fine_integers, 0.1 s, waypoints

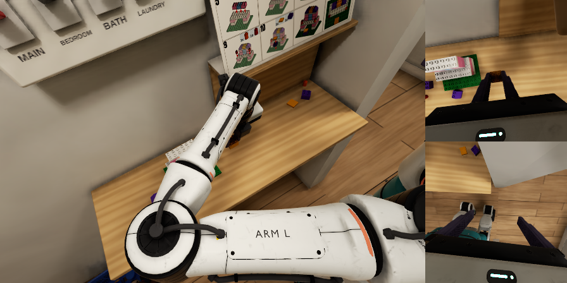R 299 -197 282, 0 0 -100, 0 -100 0, 128. L 442 322 95, 26 2 -97, 11 -99 0, 31. Base. Camera 81 463 652, 56 -13 -82, -39 -91 -13
29892,-19725,28161,31390,-35,31,12800,44242,32163,9462,-30996,-1648,-4052,3053,0,0,0

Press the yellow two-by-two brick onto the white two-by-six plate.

29903,-19727,28153,31430,-30,6,12800,47723,44477,13930,-30990,-1631,-4023,10,-21,-1,3
